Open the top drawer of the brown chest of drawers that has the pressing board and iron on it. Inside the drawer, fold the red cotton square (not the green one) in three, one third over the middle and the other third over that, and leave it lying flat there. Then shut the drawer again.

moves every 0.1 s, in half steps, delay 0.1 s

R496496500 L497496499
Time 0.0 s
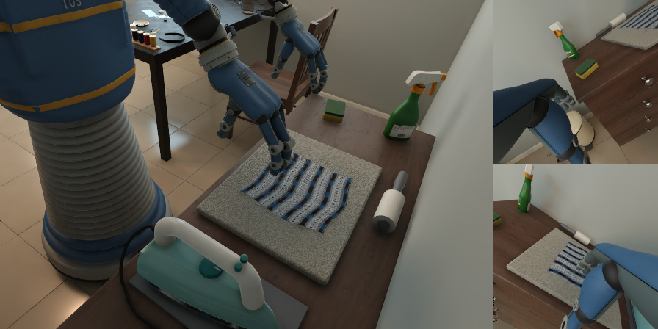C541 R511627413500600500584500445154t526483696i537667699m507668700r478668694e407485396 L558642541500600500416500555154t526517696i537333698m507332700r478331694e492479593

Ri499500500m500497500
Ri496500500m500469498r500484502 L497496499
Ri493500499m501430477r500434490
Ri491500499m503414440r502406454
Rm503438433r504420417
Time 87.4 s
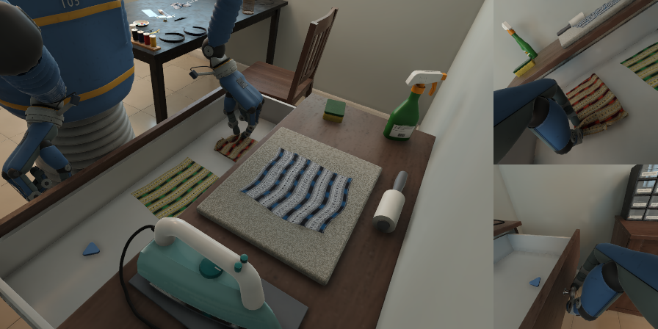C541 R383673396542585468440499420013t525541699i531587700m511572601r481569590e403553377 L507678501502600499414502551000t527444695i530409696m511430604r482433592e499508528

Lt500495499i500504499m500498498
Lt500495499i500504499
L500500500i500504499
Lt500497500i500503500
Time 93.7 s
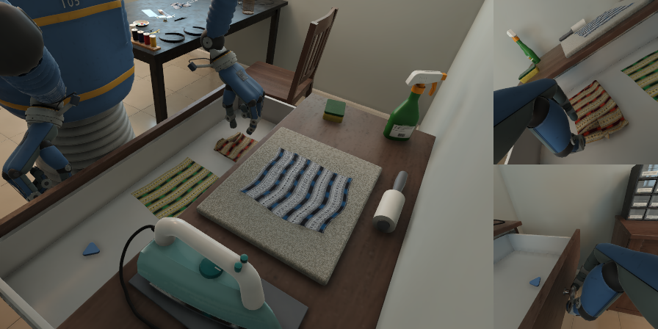C541 R383673396542585468441499420014t525541699i531588700m511573601r481569590e403554377 L507670498503600499414503551024t526460698i528390700m511430620r482435606e497500527

Rt502517497i502483494 L527526497502508504500
L529540496
L520542500
L507534501
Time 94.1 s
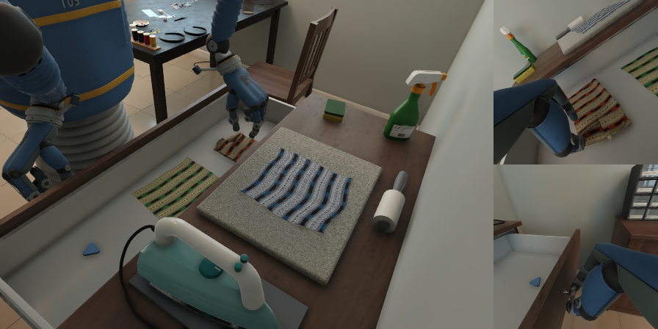C541 R383673396542585468441499420014t525541699i530588700m511573601r481569590e403554377 L510675498501600500416501554024t526460698i528390700m511430620r482435606e498502528

L499522503t500503500i499497500
hold
L493504503t500505500i499495500
L491504504500500500500t500506500i499495500
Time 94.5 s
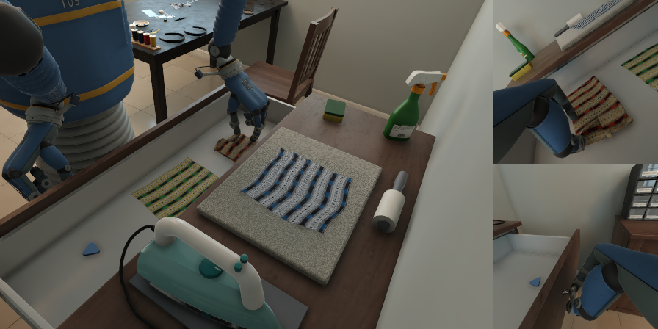C541 R383673396542585468441499420014t525541699i530588700m511573601r481569590e403554377 L511678498501600500416501554025t526460698i527389700m511430620r482435606e499506528

L489504505t500508501i499494500
L488504508t501510501i499493500
L488504508t501510501i499492500
L488504508t501513501i499492500
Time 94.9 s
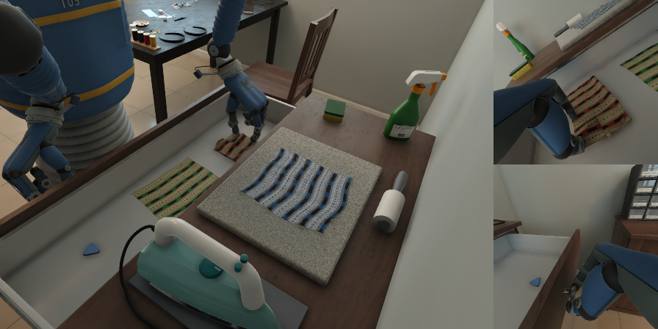C541 R383673396542585468441499420014t525541699i530588700m511573601r481569590e403554377 L510678498500600500416501554033t526465698i527383699m511430620r482435606e499506528

L488504508t500512500i499492500
L488504508t500513500i499492500
L488502508t501512500i500492500
L488502508t500509500i500493500
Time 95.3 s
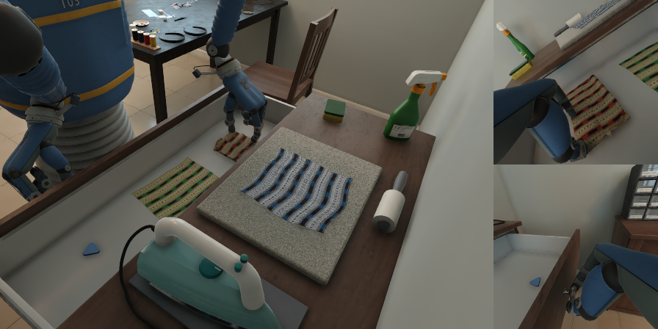C541 R383673396542585468441499420014t525541699i530588700m511573601r481569590e403554377 L508678499500600500416500554049t527477698i526375699m511430620r482435606e499506528

L488502508t500509500i500493500
L488502508i500495500
L490502507t500504500
L491502504499500498500t500494500i501503500
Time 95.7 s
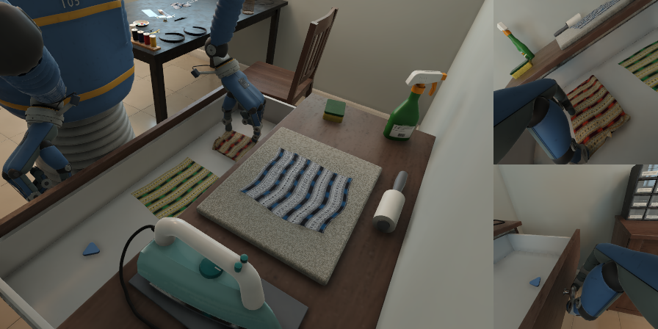C541 R383673396542585468441499420014t525541699i530588700m511573601r481569590e403554377 L507678500500600500416500554060t527485698i526367699m511430620r482435606e499507528

L493504503t500486500i501510500m500500496r500500496
L495504502498500496500t501481499i502516499m500501495r500500495
L498504501t501481499i502516499m500501495r500500495
L502504499t501484499i501512499m500500495r500500495
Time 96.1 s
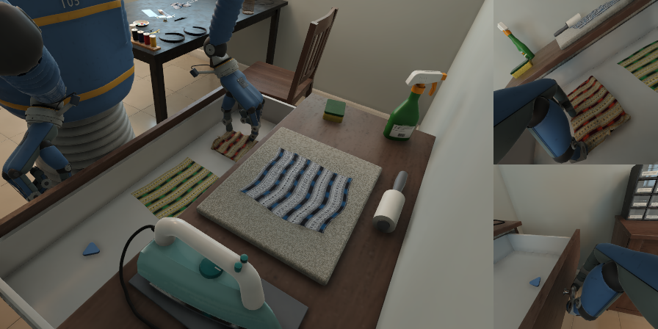C541 R383673396542585468441499420014t525541699i530588700m511573601r481569590e403554377 L506678500500600500416500554044t526474697i527379699m511430616r482435602e499507529

Rt502520496i503480493m500499501 Lt501485499i501509500m500500495r500500495
Rt502517497i503483494m500499500 L505504498t501486499i500508500m500500495r500499495
Lt501487499i500508500m500500495r500499496
L502504499t500492500m500500495r500499496
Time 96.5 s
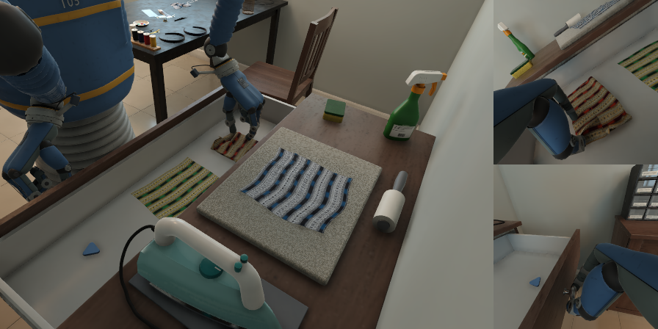C541 R383673396542585468441499420013t525540699i530587700m511572601r481569590e403554377 L507678500501600500416501554022t527459696i528391699m511431609r482435596e499507529

L500504500t500496500i500503500r500499496
L502504499t500501500i500499500m500500501r500500501
Rt502519496i503482493 Lt499504501i499496501m500500504r500501508
Rt502522495i504479492 L504504498t499507501i499494501m500500511r500500511
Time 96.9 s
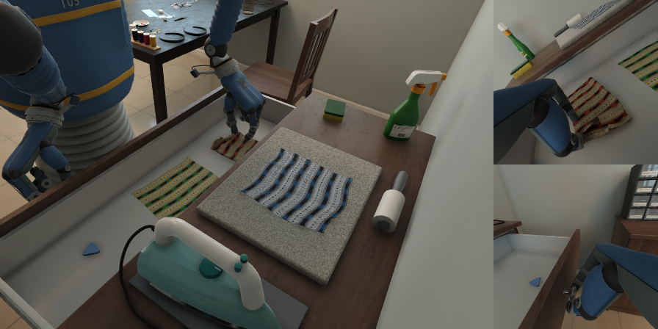C541 R383673396542585468441499420013t525540699i530587700m511572601r481569590e403554377 L507678500501600500416501554018t527456696i528394698m511431606r482434594e499507529

Rt502525494i504476490 L502504499t499504501m500499512r500501511
Rt503528493i505473489 L502504499t500498500i500502500m500499508r500500505
Rt503531492i505470487 Lt500492499i501509499m500499498r500500497
Rt504534490i506468485 L500504500t501487498i502514498m500501495r500500495
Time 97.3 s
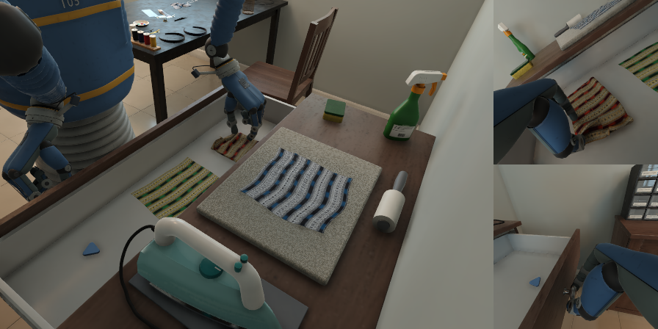C541 R383673397542585468440499420013t525541699i532587700m511572601r481569590e403554377 L508678499501600499416501554023t527459697i528391699m511430618r482435606e499507529

Rt502533491 L502504499t501487498m500500495r500500495
Lt501489498i501508498m500500495r500500495
Rt504533491i506469486 L502502499t500492499i500505499m500500495
L501502497t500494499i500504499m500500495r500499496
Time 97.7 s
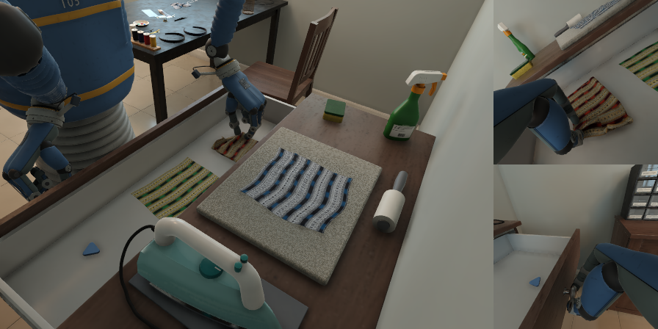C541 R383673396542585468440499420012t524542698i530587699m511572601r481569590e403554377 L508678499501600499416501554003t528446695i530404697m511430611r482435598e499507528

Lt500496500i500503500m500500495r500499496
L501500497t500496500i500503500m500500495r500499496
L502500499t500496500i500503500m500499496r500499496
L502500499t500495499i500504499m500499497r500499497
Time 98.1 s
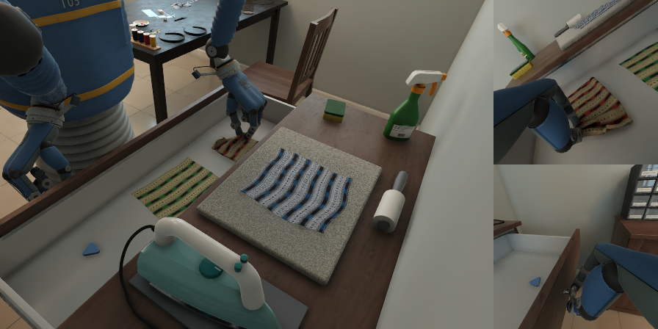C541 R383673396542585468440499420012t524542698i530587699m511572601r481569590e403554377 L509678499501600499416501554000t527441695i530409697m511430604r482434593e499507528

L502500499t500495499i500504499m500498498r499498498
L502500499r499498498
L501498497t500497500m500499499
L501498497t500497500i500503500
